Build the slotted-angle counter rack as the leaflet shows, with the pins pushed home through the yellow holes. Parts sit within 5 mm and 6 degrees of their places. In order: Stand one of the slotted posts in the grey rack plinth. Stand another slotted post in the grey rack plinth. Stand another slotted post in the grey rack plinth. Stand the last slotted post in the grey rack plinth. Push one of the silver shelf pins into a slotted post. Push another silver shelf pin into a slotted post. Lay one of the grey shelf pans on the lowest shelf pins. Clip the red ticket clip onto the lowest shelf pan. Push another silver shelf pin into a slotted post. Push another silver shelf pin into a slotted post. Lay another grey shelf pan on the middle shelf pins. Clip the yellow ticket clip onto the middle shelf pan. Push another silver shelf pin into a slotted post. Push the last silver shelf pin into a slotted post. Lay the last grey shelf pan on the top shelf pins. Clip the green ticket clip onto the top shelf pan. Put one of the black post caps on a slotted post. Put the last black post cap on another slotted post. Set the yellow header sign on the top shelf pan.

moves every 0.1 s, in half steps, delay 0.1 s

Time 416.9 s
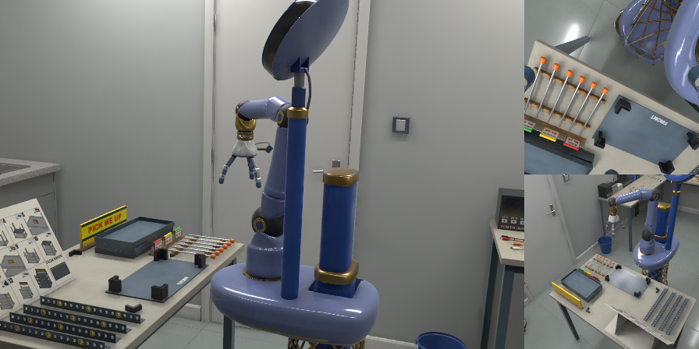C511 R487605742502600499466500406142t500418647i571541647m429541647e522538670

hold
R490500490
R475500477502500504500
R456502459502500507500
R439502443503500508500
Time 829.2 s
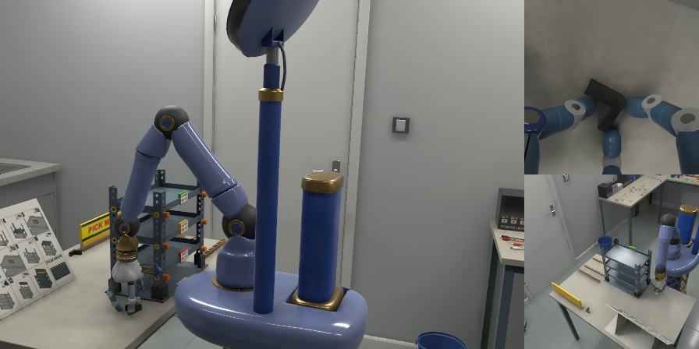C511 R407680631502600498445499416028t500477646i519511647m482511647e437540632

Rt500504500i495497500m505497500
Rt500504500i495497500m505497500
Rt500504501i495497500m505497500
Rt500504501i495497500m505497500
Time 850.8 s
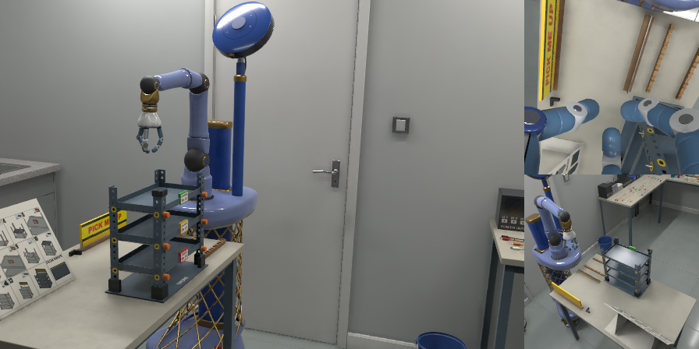C511 R388588790500600502579501439021t500479644i515509644m485509644e428522860

R477512484499536499500
R474512484500536500500
R474512484500534500500
R475512485499534499500
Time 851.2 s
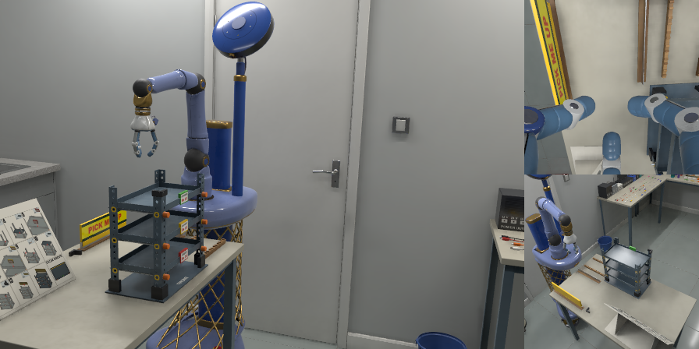C511 R384590786501600502559501419035t500474646i522513647m478513647e425523854

R475510485497536500500
R475512485499536501500
R475514482500536500500
R474514481499536499500
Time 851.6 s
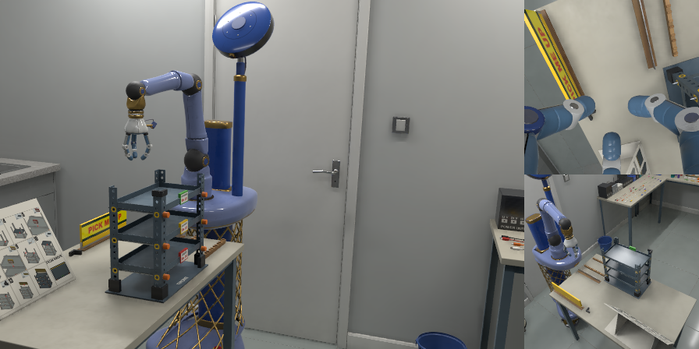C511 R378594782502600501532500405035t500474646i522513647m478513647e420523848

R473518483499534499500
R470522480500534500500
R467526477500536500500
R465528476499536501500
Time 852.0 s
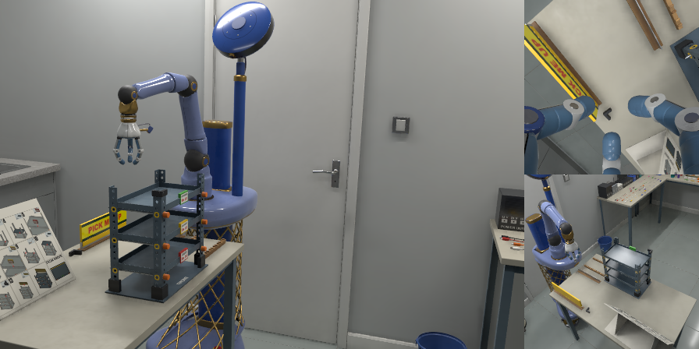C511 R372598777503600500505500400035t500474646i522513647m478513647e415525841

R465528479499536501500
R467528477499536501500
R465528476500536500500
R464528474500536500500
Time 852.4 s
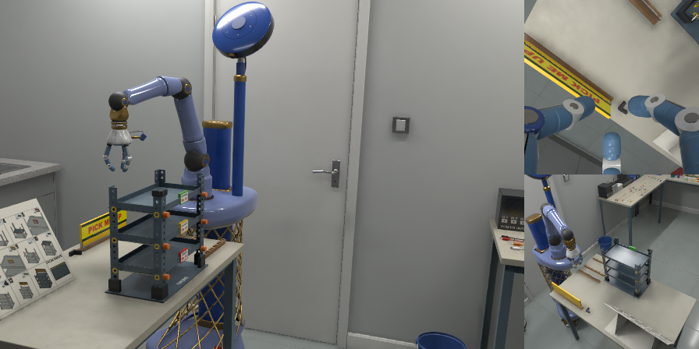C511 R366604772503600499481500402035t500474646i522513647m478513647e412527836

R464528477499536501500
R467528477499534501500
R465528476499534501500
R464528474499534501500
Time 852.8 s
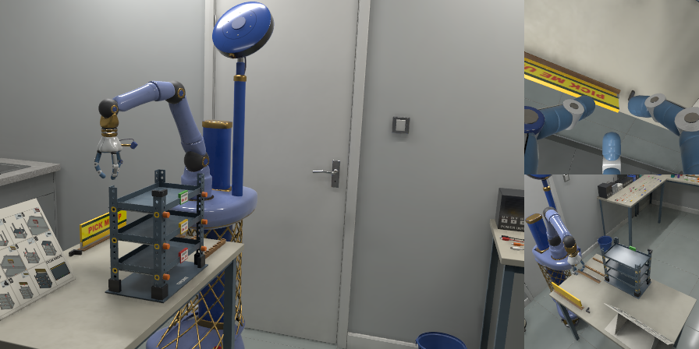C511 R357611765503600498452500412035t500474646i522513647m478513647e405533826

R465528476500536500500
R467528477500536500500
R464528477499536501500
R464528477499536501500
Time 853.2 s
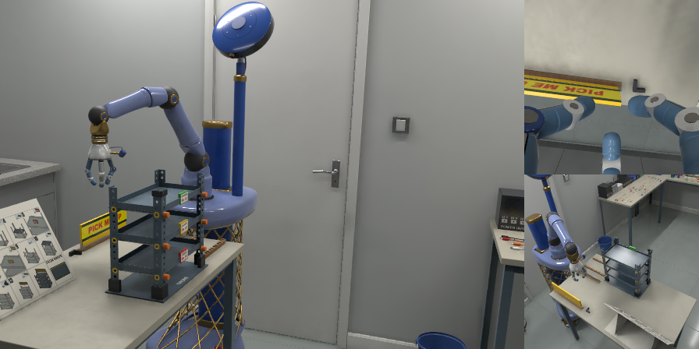C511 R349617759502600498430500429035t500474646i522513647m478513647e399539818

R465528479499536501500
R465530476499536501500
R467532477500534500500
R468532481500534500500
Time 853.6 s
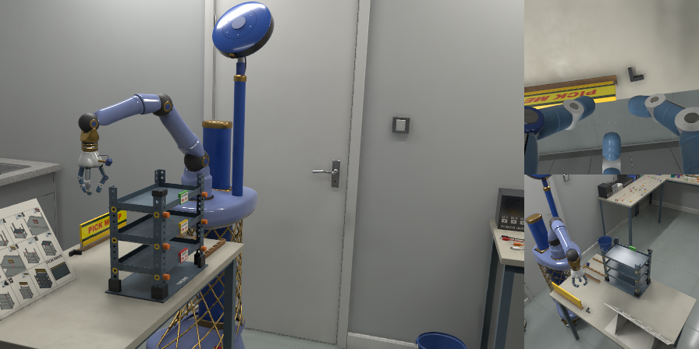C511 R342623754501600498415500448035t500474646i522513647m478513647e395544813

R470538483499536501500
R471542484499536501500
R474542484499536501500
R474542487499536501500
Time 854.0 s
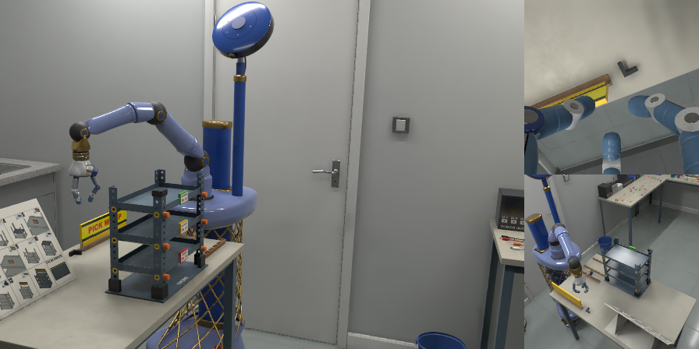C511 R334632749501600498403500476035t500474646i522513647m478513647e389554806

R474542487499536501500
R475544485500536500500
R474544484500534500500
R475542485499534501500
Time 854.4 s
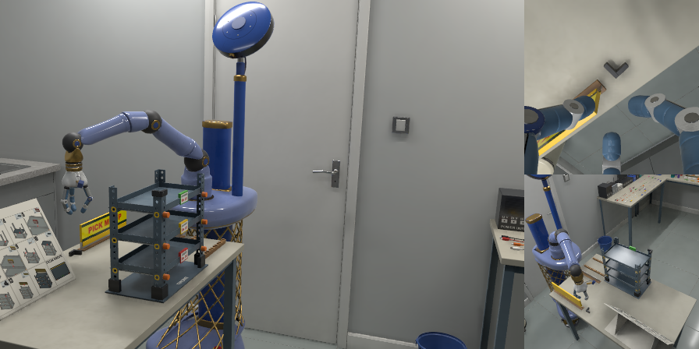C511 R328642745500600498400500504035t500474646i522513647m478513647e385563801

R480534489499528501500
R487524493499520501500
R493512496499510501500
hold
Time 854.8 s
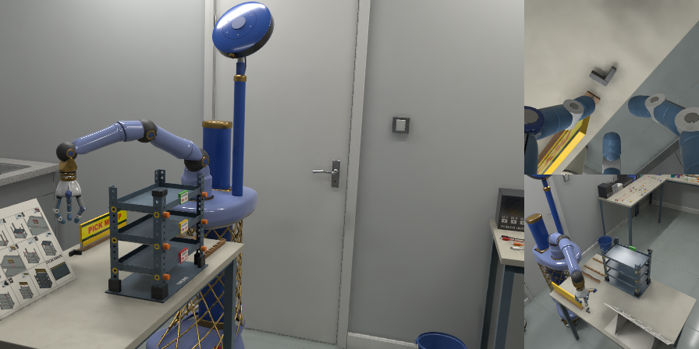C511 R324648743499600497402500522035t500474646i522513647m478513647e383568799

hold
R500512500500500500500
R500528500
R500544500
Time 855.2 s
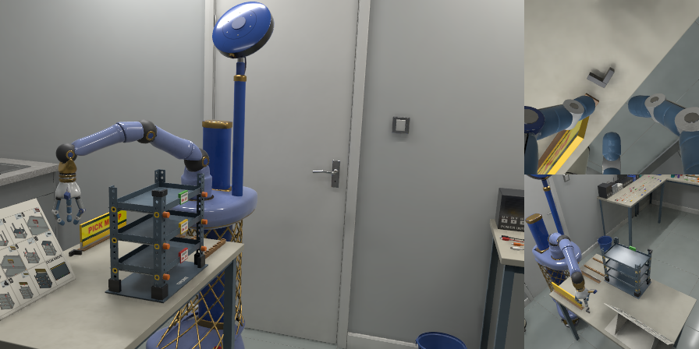C511 R324651743499600497403500523035t500474646i522513647m478513647e382570798

R499556501
R499564501
R500560500
R501550501
